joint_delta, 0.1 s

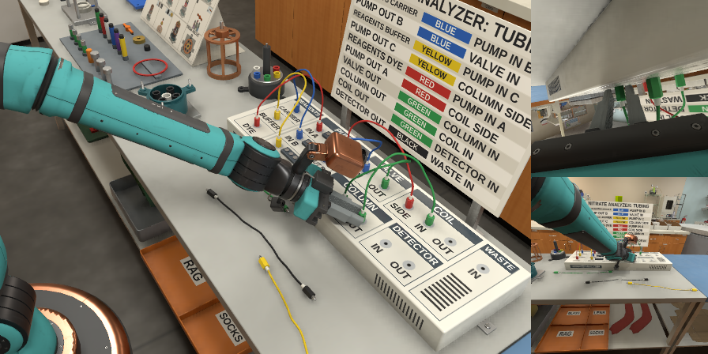R joints 29 2 120 -104 18 114, 681 -415 76, 60 -66 -45, 74 67 0, 19. Camera 105 -848 769, 48 59 -65, 78 -63 0

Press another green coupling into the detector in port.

R500500499505500495508
